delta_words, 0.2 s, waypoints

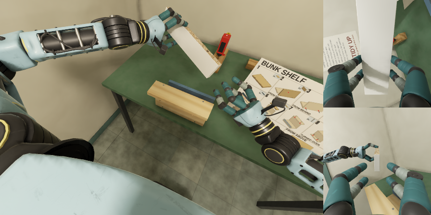R 200 333 297, -55 -24 80, 76 25 60, 42, tips 19 -29 131, 19 29 131, -19 29 131, -19 -29 131. L 52 269 503, 78 26 57, -35 94 4, 52, tips 18 33 130, 19 -36 131, -19 -34 131, -19 33 131. Base. Head 27 56. Camera 668, 0 83 55, 100 0 0

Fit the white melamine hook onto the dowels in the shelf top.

R right 1t500500500i500500500m500500500r500500500 L right 1 tipaway 0 close 14t500463485i500557468m500555468r500446467 B476498553
